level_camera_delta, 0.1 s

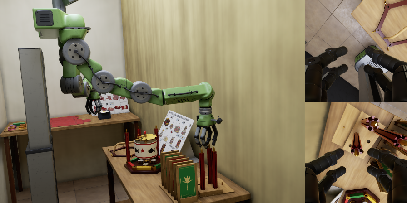R 238 423 1426, 0 100 0, -74 0 -67, 40, tips 19 -28 146, 18 28 146, -18 28 146, -18 -28 146. L -432 355 2120, 0 100 -1, 89 0 -46, 30, tips 18 23 147, 18 -23 147, -18 -23 147, -18 23 147. Base. Camera 642, -1 14 99, 100 6 0

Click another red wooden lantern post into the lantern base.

R499506500500500500494t500505500i500495500m500495500r500504500 L500500500500500500501t500500500i500500500m500500500r500500500 B500500500
